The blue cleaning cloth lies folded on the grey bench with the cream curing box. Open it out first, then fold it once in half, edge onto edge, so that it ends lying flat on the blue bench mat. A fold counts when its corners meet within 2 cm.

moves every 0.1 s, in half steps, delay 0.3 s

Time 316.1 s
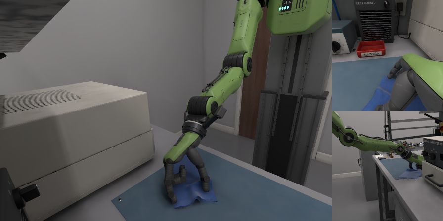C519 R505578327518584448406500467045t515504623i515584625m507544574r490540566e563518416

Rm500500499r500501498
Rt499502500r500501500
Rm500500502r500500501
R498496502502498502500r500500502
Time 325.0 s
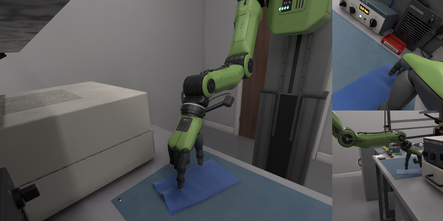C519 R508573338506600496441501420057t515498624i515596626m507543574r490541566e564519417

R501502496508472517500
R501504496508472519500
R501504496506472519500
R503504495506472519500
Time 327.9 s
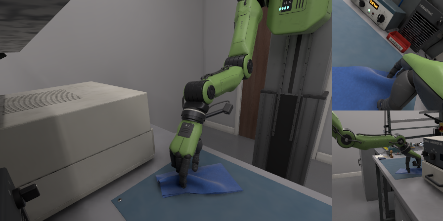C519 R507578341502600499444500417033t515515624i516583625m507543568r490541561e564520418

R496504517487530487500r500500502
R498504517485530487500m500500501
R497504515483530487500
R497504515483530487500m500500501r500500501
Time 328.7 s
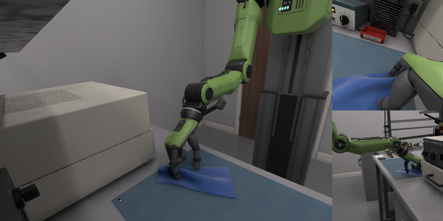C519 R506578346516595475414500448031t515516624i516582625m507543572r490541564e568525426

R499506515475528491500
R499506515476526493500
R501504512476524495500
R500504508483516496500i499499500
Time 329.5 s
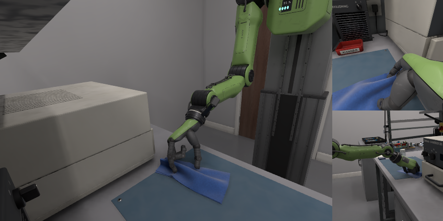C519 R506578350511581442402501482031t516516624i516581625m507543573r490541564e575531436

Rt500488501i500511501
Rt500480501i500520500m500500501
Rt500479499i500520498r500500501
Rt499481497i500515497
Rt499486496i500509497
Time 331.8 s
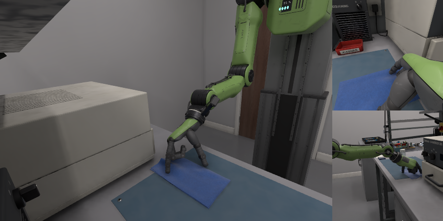C519 R505577350512583445402500479060t515495624i515597625m507543574r490541566e575531436

R493492479520476508500t500505500i500497500
R494494481520476508500t500510500i500494500m500500498r500500498
R496496480519474510500t500503500i500497500m499500500r500499500
R496498482517474511500
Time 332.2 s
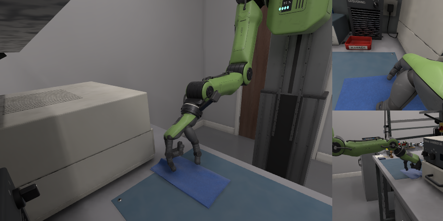C519 R504574347515590460407500464035t515512624i515579625m507543574r490541566e571528431

R494500483515474511500t500501500i500497500m500500501r500500501
R494502483513474513500t501507499i501492499m500500499r500501498
R494504483511474514500t500501500i500501500m500500501r500501500
R497506484511474514500r500500501
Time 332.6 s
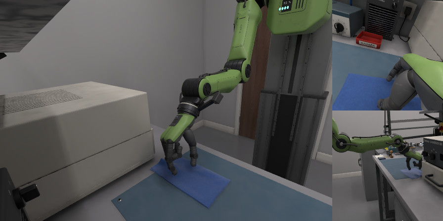C519 R503573344515596474415499448029t515516624i515576625m506543574r490540566e566524425

R497506484511476514500
R498502490506484509500
hold
R500500500
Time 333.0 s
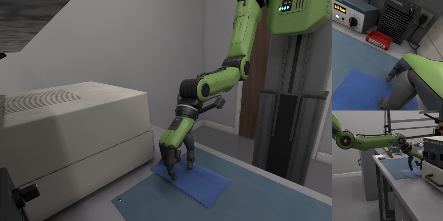C519 R502574341510598484424497435026t515518624i516575625m506543574r490541566e563521421

hold
hold
R496508499500500502500
R492516500
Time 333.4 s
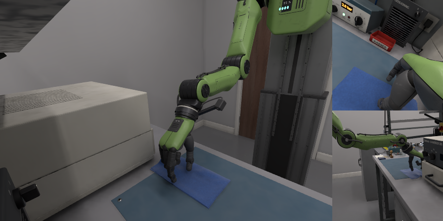C519 R502575340506599488429496430028t515517624i515577625m506543575r490540566e562520419

R492518502
R496514501
hold
hold
R502504502502500498500t500505500i500496500
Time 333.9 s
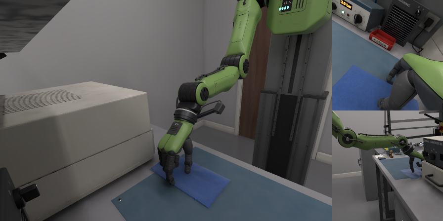C519 R501577340506599488429495430028t515517624i515577625m506543575r490540566e561519419

R502504502503500497500t500506500i500495500
Ri500495500
Rt500505500i500495500
R503502503t500504500i500495500
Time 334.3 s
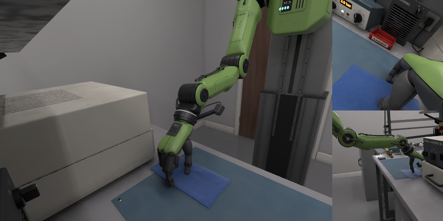C519 R501578340506599488429496430027t515518624i515576625m506543575r490540566e561519419

Rt500504500i500495500
R503502505t499504500i499495500
R505502505498500502500t499504500i499495500
Rt499505500i500494500
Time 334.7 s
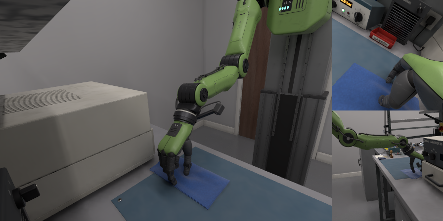C519 R501578340507599489429497430018t515524625i516570626m506543574r490540566e561519419

R505502503t500504500i501494500
R503502503498500500500t500504500i501494500
R505502503t500505500i501494500
R505502503498500502500i500494500
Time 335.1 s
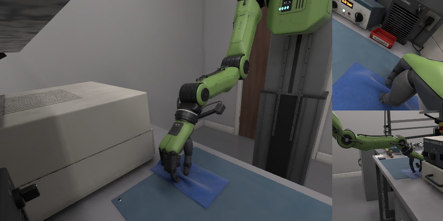C519 R502578341506599488429496430010t515529624i515564626m506543574r490540566e562520420

R505502503498500502500t499505500i500494500
R505502503t500505500i501493499
R503502503498500500500t499505500i501492498
R503502503498500502500t500505500i501493498
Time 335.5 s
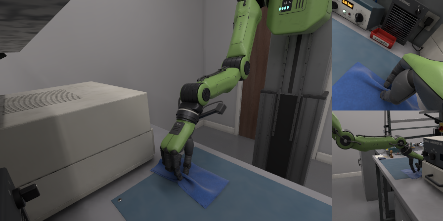C519 R502578342505599488429495430001t515534625i516557626m506543575r490540566e563521421

R505502503497500503500t500506499
R505502505497502503500i501497499
R505502505497502503500t500508497i501492497m500500499r500500499
R505502503497502503500t501510497i502489497m500500497r500500497
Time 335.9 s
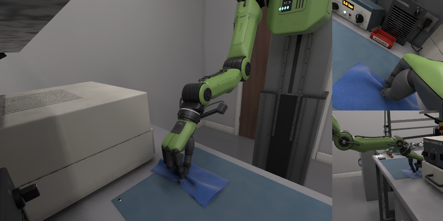C519 R503578343504599486429493430000t515538625i516553626m506543575r490540566e565522422

R505502503497500503500
R505502503495500505500m500500497r500500497
R505502505493502506500m500500497r500500497
R505502505493502506500m500500497r500500497
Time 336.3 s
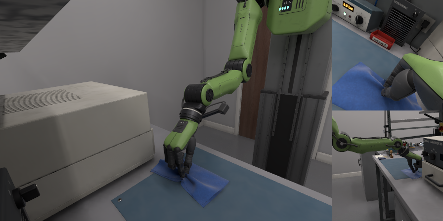C519 R504578344502599484429490430000t515539625i516554626m506543573r490540565e567524424

Rm501500497r500500497
R502502500497500503500m501500497r500500497
Rm500500497r500501498
hold
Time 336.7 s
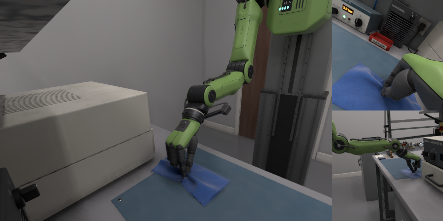C519 R504577344499598480429485432000t515539625i517554626m506543570r490540562e570526426

Rm500501498r499501499
R500500500r499501499
R502490502
R502480502
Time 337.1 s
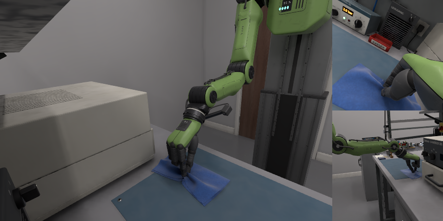C519 R505577344497598478429483432000t515539625i517554626m506543565r490541558e570526427

R502472502
R502472502
R502480502
hold
hold
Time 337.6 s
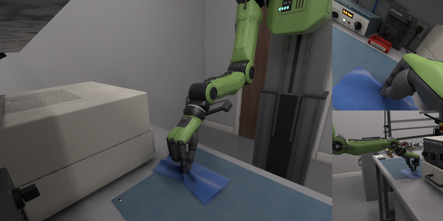C519 R505574345497598478429483432000t516539625i517554626m507544565r489542557e571527427

hold
R497512497507500494500
R496524493512498489500
R494528493514498489500
R497524495510498492500
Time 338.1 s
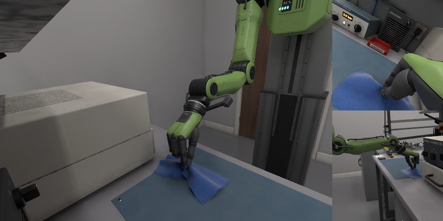C519 R505572345497598478429483432000t516539625i517554626m507544565r489542557e572527427

R498516498
R500510500
hold
hold
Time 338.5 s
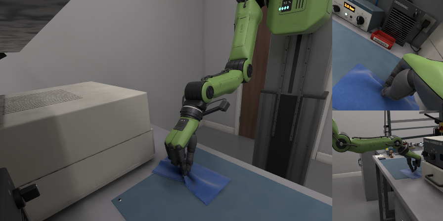C519 R505576344504599485429492430000t515539625i517554626m507544565r489542557e567524424

hold
hold
Rt500502499i500497499m500500502r500500502
Rt499488500i498513501m500500506r501499505
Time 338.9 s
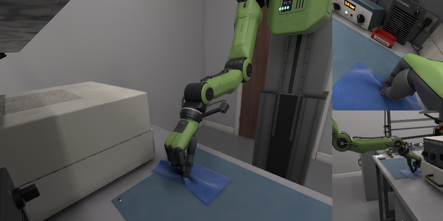C519 R505578344505599486429494430000t516539625i517554626m507544565r489542557e566523423

Rt500478499i498524500m499501507r501498507
Rt500476499i499524499m499500506r500498507
Rt500479499i500513498m500500502
Rt499485499i500504499m500500502
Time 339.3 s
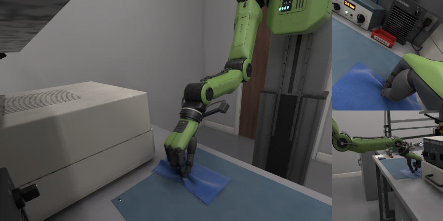C519 R505578344505599486429494430002t515535625i516559627m507544569r490541561e566523423

Rm500499502
R500504500t499494500
R498504498502500498500t499497500
R497504497503500497500t499499501
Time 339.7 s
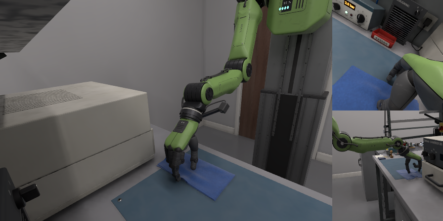C519 R505578344505599486429494430034t515512623i515578625m506544573r490540566e566523423

R497504497t499501501
R497504497502500500500t499503501
R495504495502500500500t500505501
R492504493502500500500t500506501
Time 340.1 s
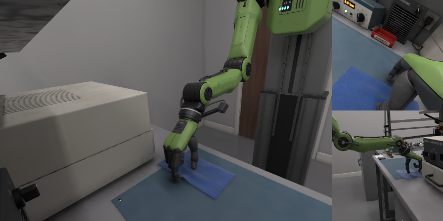C519 R504578344506599488429496430037t515509624i515578625m506543574r490540566e565523422

R492504492502500500500t500506500
R492504492t499506500
R494504493
R494504493500500500500t500504500
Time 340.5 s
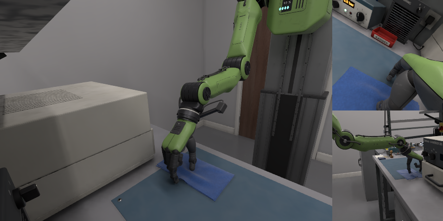C519 R503578343507599489429498430034t515512625i515578625m506543574r490540566e563521421

R495504495t500503500
R495504495
R495504495
R494504493
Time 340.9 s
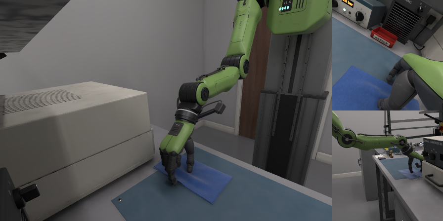C519 R502578341508599490429498429029t515516625i515578625m506543574r490540566e561519419

R495504495
R495502497500500500500
R498498498t500501500
R500494500
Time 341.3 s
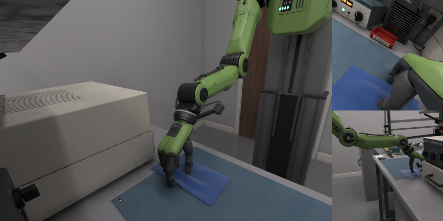C519 R501578340508599490429498430029t515517625i515578625m506543574r490540566e560518418

R500492500
Rt500499500
hold
Rt500498500
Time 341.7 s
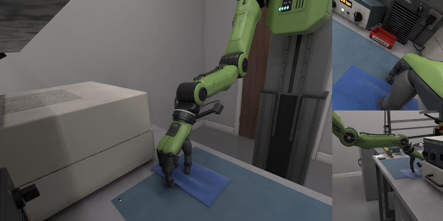C519 R501577340508599490429499430028t515518625i515578625m506543574r490540566e560518418

Rt500499500
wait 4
R502502500
R502504500
R502506502
R500506502
hold
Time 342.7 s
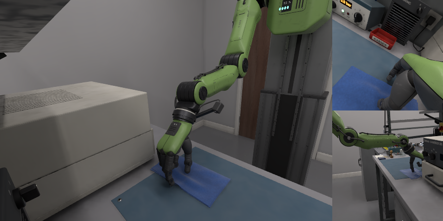C519 R500577340508599490429498430029t515516625i515578625m506543574r490540566e560518418

hold
hold
hold
hold
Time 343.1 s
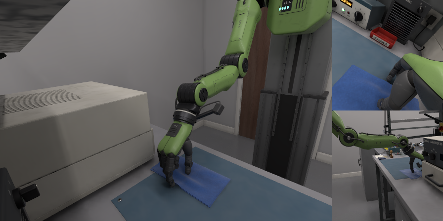C519 R501578340508599490429498430029t515516625i515578625m506543574r490540566e560518418

Rt500505500i500492500
R502500502i500490500
R505500503t500505500i500495500
R505502503t500505500i500496500
R505500503t500504500
R505500503t500505500
R505502503t500504499i500495499m500500499r500501499
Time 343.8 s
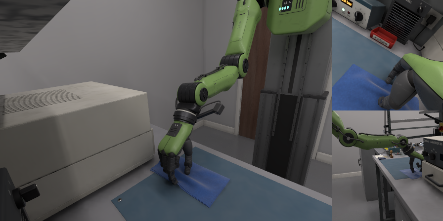C519 R501578341508599490429498430021t515521625i515570626m506543574r490540566e560518418

R503502503498500502500t500507498i500491498m500500497r500500497
R503500503t500506498
R505500505m500500497r500500497
Rt500502500i500499500m500500497r500500497
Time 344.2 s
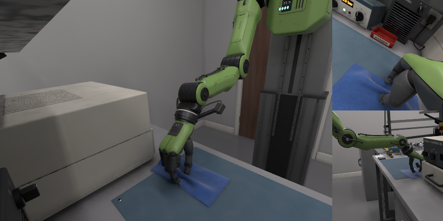C519 R502578341508599490429498429013t515526624i516566625m506543574r490540566e561519419

Rt500499501i500501501m500500497r500500497
Rt500498501i500502501m500501498r500501498
hold
Rm500500501r500501501
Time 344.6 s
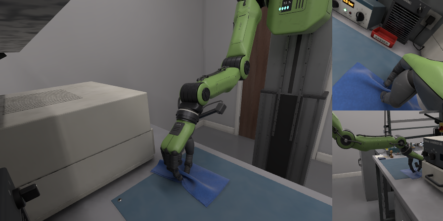C519 R503578342507599489429497429005t515531623i516560624m506543569r490540562e563520420

Rm500500502r500500502
R500500498503500497500m500500503r500500502
R500500498507500494500r500499502
Rm500500502
Rr500500502
Rm500500501
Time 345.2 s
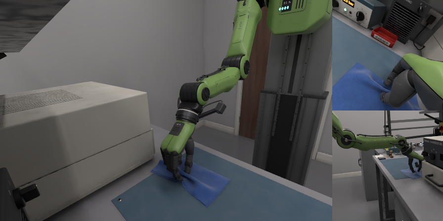C519 R503578342508599490429499429008t515530624i516562625m506544570r490541562e562520420

R500500502i499501500m500500501
hold
Rt500499500
R500502500
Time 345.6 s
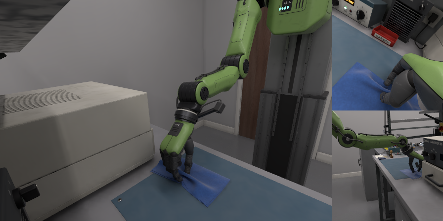C519 R503578342510599492429501429008t515530624i516562625m506544572r490541564e561519419

hold
R500502500m500500501
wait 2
R498502498
R497502495t500498501i500501501r500500501
R494502493t500495501i500506501
R495502495t500493501i500510501m500500501r500499501
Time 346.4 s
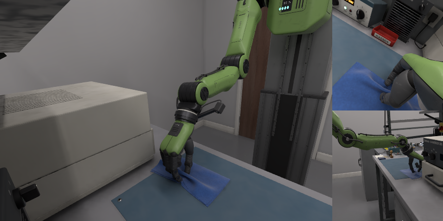C519 R503578342510599492429501429009t515529624i515563625m506543573r490541564e561519419

R495502495t500493500i500510500
R497502495t500494500i499508500
Rt500495500i499506500
Ri499505500
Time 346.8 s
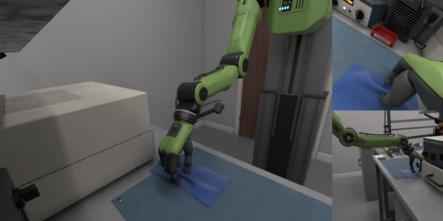C519 R502578341510599492429501429014t515526624i516565625m506544573r490541565e560518418

R500502500
hold
hold
R500502500498498502500t500499500
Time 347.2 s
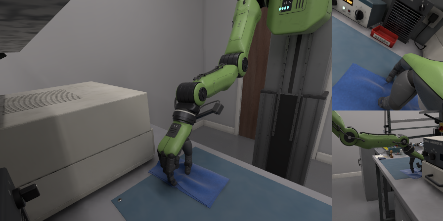C519 R501578340510599492429501429024t515519624i515573625m506543574r490540566e559517417

R502500500495498507500
R502500502493498508500t500502500i501500500
Rt500507499i501493499m500500499r500501499
R502502500t500509499i501492499m500500497r500500497
hold
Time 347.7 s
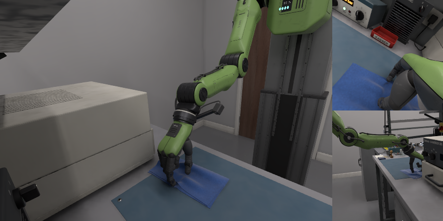C519 R501578340508599491430499429027t515518624i515576625m506543574r490540566e560518418

Rt500500501i500500501m500500501r500500501
Rt500501500i500499500m499500500r500501500
Ri500498500m500500499r500501499
Rt500505499i500494499m500500497r500500497
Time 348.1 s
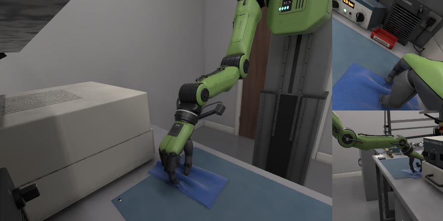C519 R501578341506599489430496429017t515525624i516570624m506543572r490540564e561519419

Rm500500497r500500497
R502500502i500496499m500500497r500500497
R503500503498500502500t500503500i500497500m500500497r500501497
R503500505i500497500m500500497
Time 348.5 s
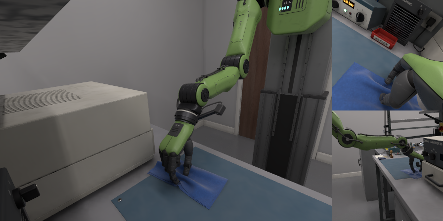C519 R501578341506599489430496429011t516529623i516566624m506543570r490541562e561519419

R503500503t500502500r500501498
R503500503498500500500t500503500i500497500m500501498
R505500503498500502500i500497500
R505500503498500502500t500503500
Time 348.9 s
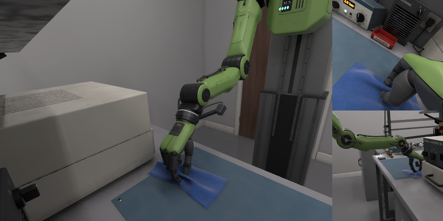C519 R502578341505599488430495429006t516532623i516562624m506543566r490542559e562520420

R505500503498500502500t500503499i500497499
R503500503i500497499
R503500503498500502500t500502500
R505500503497500503500i500498500
